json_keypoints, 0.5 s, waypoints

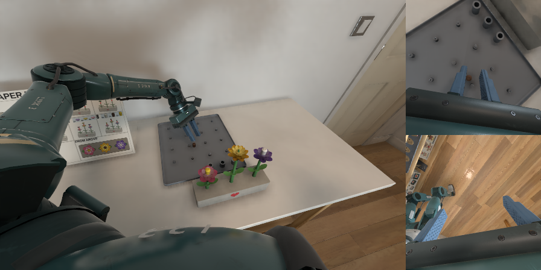R 229 -542 1149, 0 0 -100, 0 -100 0, 110. L 509 270 897, -7 -49 -87, -99 15 0, 26. Base. Head 26 44. Camera 103 36 1355, 65 31 -70, 44 -90 0
{"right": {"points": [229.4, -541.6, 1268.7, 229.5, -476.6, 1148.7, 229.5, -606.6, 1148.7]}, "left": {"points": [517.8, 329.0, 1001.2, 486.3, 273.2, 897.2, 531.5, 266.5, 897.2]}, "base": [0.0, 0.0, 0.000], "head": [0.453, 0.770]}

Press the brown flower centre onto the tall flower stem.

{"right": {"points": [229.4, -541.6, 1268.6, 229.5, -476.7, 1148.6, 229.5, -606.7, 1148.6]}, "left": {"points": [520.2, 337.5, 982.0, 488.4, 281.5, 878.2, 533.6, 274.7, 878.1]}, "base": [0.1, -0.2, 0.000], "head": [0.451, 0.769]}
